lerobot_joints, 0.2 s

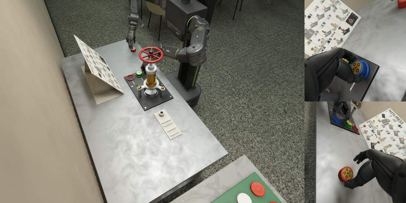R joints 103 68 -122 135 59 -39 33, 403 -165 58, 0 0 -100, 70 71 0, 64, tips 13 1 104, 20 77 105, 5 77 105, -9 34 55, -18 33 50. L joints 102 53 -126 136 35 -53 80, 417 132 37, 0 0 -100, -91 41 0, 39, tips 13 -13 105, 20 -65 106, 5 -64 106, -8 -37 47, -18 -35 43. Torso joints 591. Base. Camera 827 997 916, -28 -53 -80, -89 46 0
{"right_j1.pos": 102.9, "right_j2.pos": 68.2, "right_j3.pos": -121.5, "right_j4.pos": 134.6, "right_j5.pos": 59.4, "right_j6.pos": -39.4, "right_j7.pos": 33.0, "right_grip.pos": 79, "right_thumb_x.pos": 12.5, "right_thumb_y.pos": 1.0, "right_thumb_z.pos": 104.4, "right_index_x.pos": 20.1, "right_index_y.pos": 77.2, "right_index_z.pos": 105.3, "right_middle_x.pos": 4.9, "right_middle_y.pos": 77.1, "right_middle_z.pos": 105.4, "right_ring_x.pos": -8.5, "right_ring_y.pos": 34.2, "right_ring_z.pos": 55.2, "right_little_x.pos": -17.6, "right_little_y.pos": 33.3, "right_little_z.pos": 50.1, "left_j1.pos": 101.9, "left_j2.pos": 53.3, "left_j3.pos": -125.9, "left_j4.pos": 135.7, "left_j5.pos": 35.2, "left_j6.pos": -53.3, "left_j7.pos": 80.1, "left_grip.pos": 48, "left_thumb_x.pos": 12.7, "left_thumb_y.pos": -13.3, "left_thumb_z.pos": 104.7, "left_index_x.pos": 19.7, "left_index_y.pos": -64.8, "left_index_z.pos": 105.6, "left_middle_x.pos": 4.9, "left_middle_y.pos": -64.2, "left_middle_z.pos": 105.5, "left_ring_x.pos": -8.2, "left_ring_y.pos": -36.5, "left_ring_z.pos": 46.9, "left_little_x.pos": -18.1, "left_little_y.pos": -34.9, "left_little_z.pos": 43.2, "t1.pos": 591.0, "forward.pos": 0.0, "left.pos": 0.0, "turn_left.pos": 0.0}

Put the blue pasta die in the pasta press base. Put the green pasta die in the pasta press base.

{"right_j1.pos": 102.9, "right_j2.pos": 68.2, "right_j3.pos": -121.5, "right_j4.pos": 134.7, "right_j5.pos": 59.4, "right_j6.pos": -39.4, "right_j7.pos": 33.0, "right_grip.pos": 79, "right_thumb_x.pos": 12.6, "right_thumb_y.pos": 1.5, "right_thumb_z.pos": 104.4, "right_index_x.pos": 20.1, "right_index_y.pos": 77.4, "right_index_z.pos": 105.3, "right_middle_x.pos": 4.9, "right_middle_y.pos": 76.5, "right_middle_z.pos": 105.4, "right_ring_x.pos": -8.5, "right_ring_y.pos": 34.5, "right_ring_z.pos": 55.1, "right_little_x.pos": -17.5, "right_little_y.pos": 33.3, "right_little_z.pos": 50.2, "left_j1.pos": 101.4, "left_j2.pos": 53.2, "left_j3.pos": -125.9, "left_j4.pos": 135.6, "left_j5.pos": 34.6, "left_j6.pos": -53.3, "left_j7.pos": 80.3, "left_grip.pos": 30, "left_thumb_x.pos": 14.0, "left_thumb_y.pos": -33.1, "left_thumb_z.pos": 100.7, "left_index_x.pos": 18.3, "left_index_y.pos": -52.1, "left_index_z.pos": 103.4, "left_middle_x.pos": 5.0, "left_middle_y.pos": -56.5, "left_middle_z.pos": 103.6, "left_ring_x.pos": -8.3, "left_ring_y.pos": -36.7, "left_ring_z.pos": 46.6, "left_little_x.pos": -17.7, "left_little_y.pos": -34.4, "left_little_z.pos": 43.2, "t1.pos": 591.1, "forward.pos": 0.1, "left.pos": -0.1, "turn_left.pos": 0.0}
